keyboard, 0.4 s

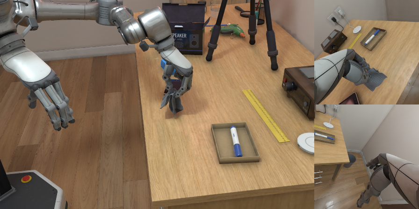R -262 408 627, 0 100 0, 77 0 -63, 104, tips 9 -10 133, 25 112 135, 7 113 135, -11 113 131. L 21 563 940, -23 97 4, -93 -23 30, 0, tips 18 -46 132, 26 -62 135, 7 -61 134, -11 -47 60. Camera 656, -3 54 84, 100 6 0

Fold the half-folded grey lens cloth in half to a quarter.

L> a75 s7 i2 q11 j5
